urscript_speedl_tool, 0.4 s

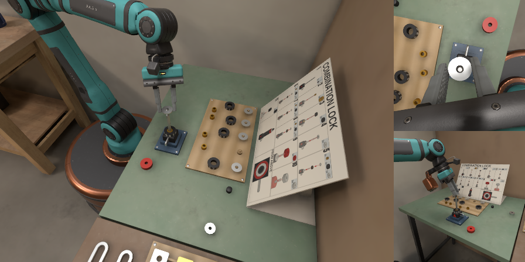R -91 484 487, 5 91 -42, -99 -1 -13, 33. Camera 655, 0 78 63, 100 0 0

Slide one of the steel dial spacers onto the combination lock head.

speedl(in_tool([-0.059, -0.001, 0.133, 0.00, 0.00, 0.00]), a=5)
rq_move(192)
